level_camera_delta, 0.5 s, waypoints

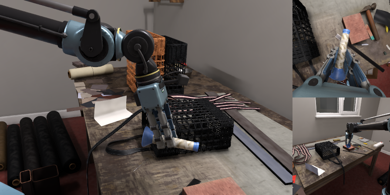R 57 344 596, 29 95 -7, -25 0 -97, 25. Camera 496, 0 36 93, 100 -1 0

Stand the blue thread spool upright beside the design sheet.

R439584488500500501475
